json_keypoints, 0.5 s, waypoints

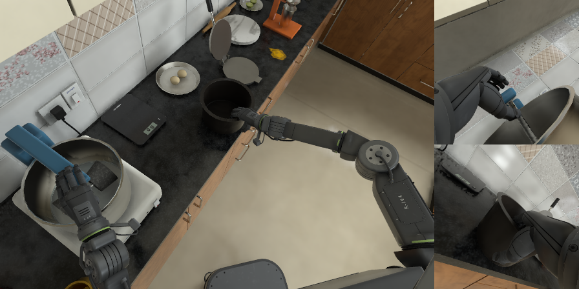R 702 34 86, 26 17 -95, 80 51 31, 53, tips 13 7 105, 18 72 106, 3 72 105, -10 73 102, -23 74 92. L 467 530 302, 83 30 -47, -44 -16 -88, 57, tips 13 -5 105, 18 -74 105, 3 -74 105, -10 -75 102, -23 -76 91. Camera 200 321 906, 45 -20 -87, -21 -97 11
{"right": {"points": [670.3, 13.5, 200.2, 672.2, 15.0, 74.8, 730.8, 52.2, 97.4], "thumb": [12.7, 6.7, 104.8], "index": [17.7, 72.4, 105.8], "middle": [3.4, 72.0, 105.1], "ring": [-10.4, 72.8, 102.3], "little": [-23.2, 74.3, 91.9]}, "left": {"points": [366.7, 494.4, 357.6, 449.9, 523.8, 267.7, 483.5, 536.1, 335.7], "thumb": [12.8, -4.7, 104.6], "index": [17.7, -73.9, 105.2], "middle": [3.4, -74.4, 105.3], "ring": [-10.4, -74.7, 102.1], "little": [-23.2, -76.0, 91.4]}}

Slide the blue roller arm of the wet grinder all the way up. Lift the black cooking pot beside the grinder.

{"right": {"points": [670.5, 13.7, 200.4, 676.9, 17.9, 76.7, 726.4, 49.5, 95.8], "thumb": [12.8, 13.1, 104.8], "index": [17.6, 67.3, 105.8], "middle": [3.4, 63.6, 105.2], "ring": [-10.4, 64.3, 102.3], "little": [-23.1, 67.7, 92.1]}, "left": {"points": [366.8, 494.4, 357.5, 452.9, 525.0, 273.6, 480.6, 535.1, 329.6], "thumb": [12.9, -11.8, 104.6], "index": [17.6, -65.4, 105.3], "middle": [3.4, -65.9, 105.3], "ring": [-10.4, -66.2, 102.2], "little": [-22.9, -67.4, 91.8]}}
